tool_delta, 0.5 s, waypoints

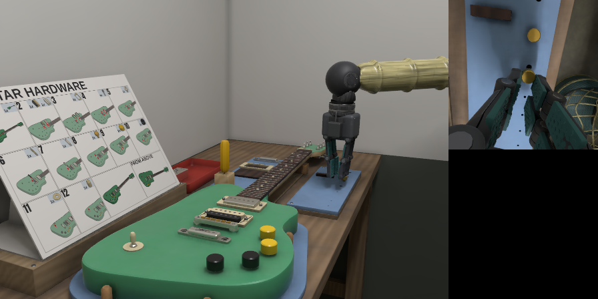R 292 320 1071, 0 100 0, 82 0 -58, 16. Base. Camera 379, 0 24 97, 100 0 0

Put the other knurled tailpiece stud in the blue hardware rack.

R504501512500500501495
